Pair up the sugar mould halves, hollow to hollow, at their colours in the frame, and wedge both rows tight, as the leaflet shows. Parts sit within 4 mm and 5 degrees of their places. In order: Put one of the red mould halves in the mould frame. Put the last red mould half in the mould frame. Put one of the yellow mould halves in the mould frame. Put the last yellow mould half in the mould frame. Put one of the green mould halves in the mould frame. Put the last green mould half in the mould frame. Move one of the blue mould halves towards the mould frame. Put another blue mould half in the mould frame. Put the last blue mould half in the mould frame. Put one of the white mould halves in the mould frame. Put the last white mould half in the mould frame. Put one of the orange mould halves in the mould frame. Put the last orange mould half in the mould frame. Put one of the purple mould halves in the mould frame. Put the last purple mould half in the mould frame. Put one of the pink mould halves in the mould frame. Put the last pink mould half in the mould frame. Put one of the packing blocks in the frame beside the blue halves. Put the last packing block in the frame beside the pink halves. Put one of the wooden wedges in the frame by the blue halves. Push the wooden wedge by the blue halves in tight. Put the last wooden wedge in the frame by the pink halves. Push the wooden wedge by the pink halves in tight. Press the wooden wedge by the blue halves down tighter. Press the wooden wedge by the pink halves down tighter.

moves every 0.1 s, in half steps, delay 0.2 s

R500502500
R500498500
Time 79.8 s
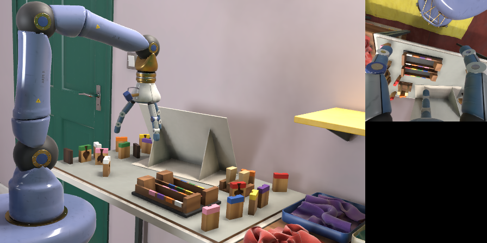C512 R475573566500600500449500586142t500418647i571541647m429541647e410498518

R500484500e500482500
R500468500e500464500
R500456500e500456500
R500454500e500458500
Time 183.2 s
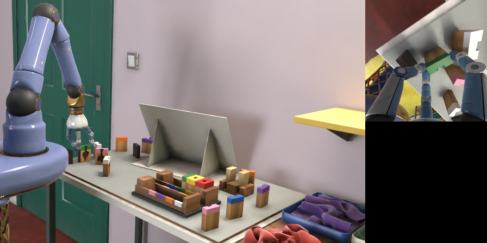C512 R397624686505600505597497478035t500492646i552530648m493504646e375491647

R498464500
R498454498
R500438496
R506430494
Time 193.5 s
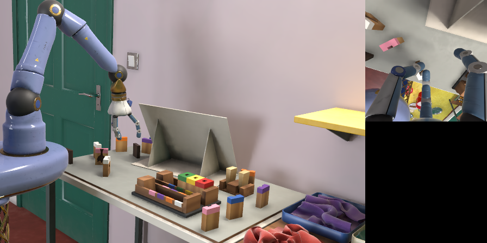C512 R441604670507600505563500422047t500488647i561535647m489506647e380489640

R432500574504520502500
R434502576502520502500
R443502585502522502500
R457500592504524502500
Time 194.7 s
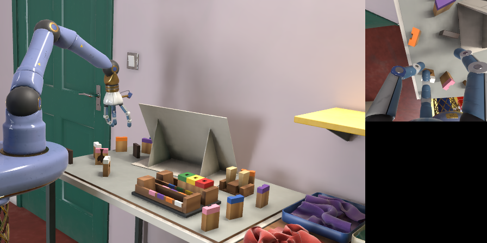C512 R435604726509599509513508401047t500488647i561535647m489506647e373509669

R576510568508524498500
R580518567508524498500
R583528553508526500500
R584536539508526500500
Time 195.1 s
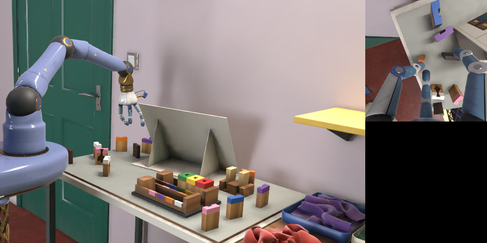C512 R448605740511599511497511401047t500488647i561535647m489506647e385525678

R575538522506522500500
R563538512506516500500
R550532505506512500500
R538524502504510500500
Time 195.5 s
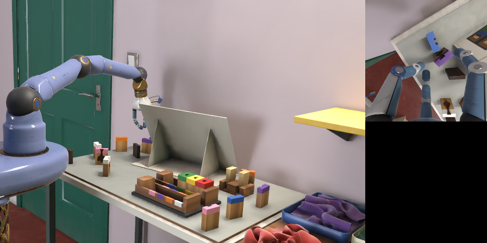C512 R463612746511599512481514403047t500488647i561535647m489506647e401541680

R522514499502506500500
hold
hold
hold
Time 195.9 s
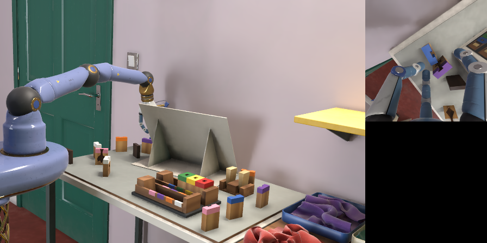C512 R468615746511599512476515404047t500488647i561535647m489506647e406547679

R502516500
R500528502500502500500
R500532502500504500500
R500530502
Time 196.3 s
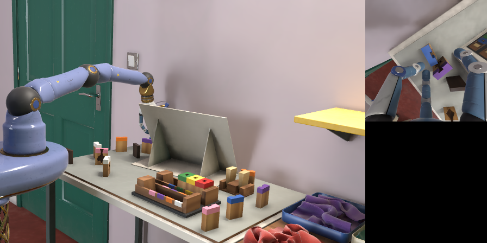C512 R468618747512599512476515404047t500488647i561535647m489506647e406548679

R502528500502502500500
R504524500
R502520498
R500516498
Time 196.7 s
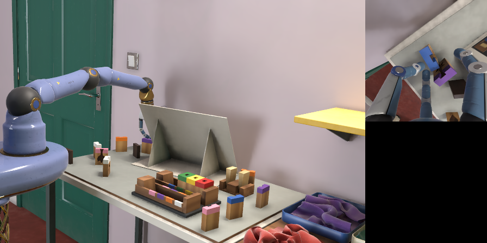C512 R469623747512598513474516405047t500488647i561535647m489506647e407550680

R500510500
hold
hold
hold
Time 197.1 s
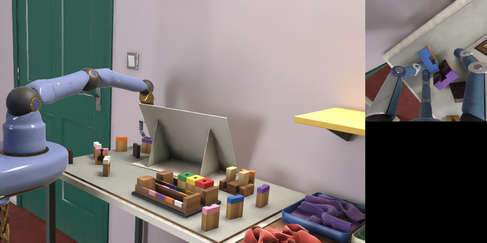C512 R469625747512598513474516405047t500488647i561535647m489506647e407551680

Rt500504500i495498500m504498500
Ri490495502
Ri490495502
Ri491495501
Ri491495501
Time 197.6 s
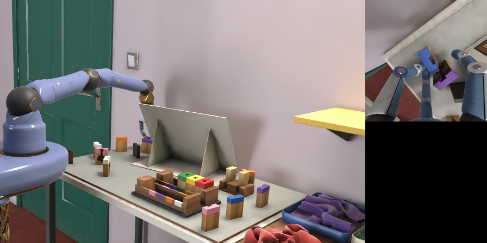C512 R469625747512598513474516405036t500492647i552530649m493505647e407551680

Ri492495501
Ri493496501
Ri493496501
Ri493496501
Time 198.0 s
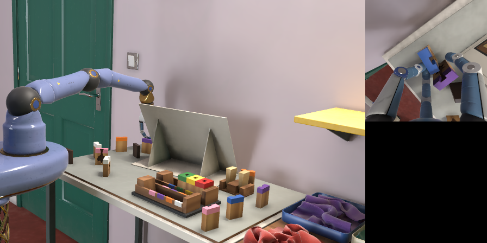C512 R469625747512598513474516405029t500492647i544525650m493505647e407551680

Ri493496500
Ri493496500
Ri493496500
Ri493496500
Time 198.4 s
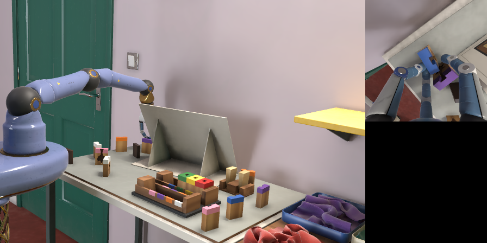C512 R469625747512598513474516405022t500492647i535520650m493505647e407551680

Ri493496500
Ri493496500
Ri493496500
Ri493496499
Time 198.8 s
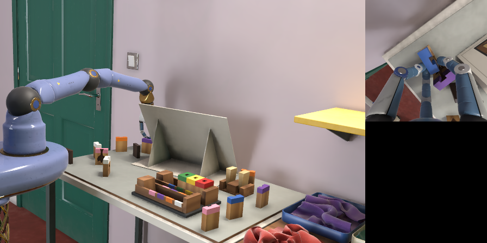C512 R469625747512598513474516405016t500492647i527516650m493505647e407551680

Ri492495498
R500500500i492495498m501499499
R498492498t500501499m502499498
R498480498t500502499
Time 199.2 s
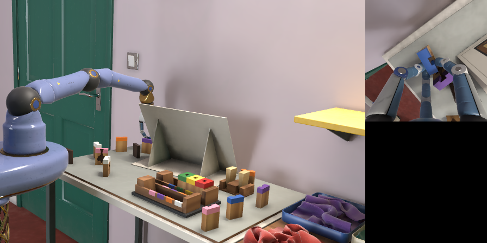C512 R469625747512598513474516405015t500491647i524514650m492504647e407551680

R498468500t500503498m503500498
R494460502t500504498m504501498
R486450505m505502499
R471442510500496500500
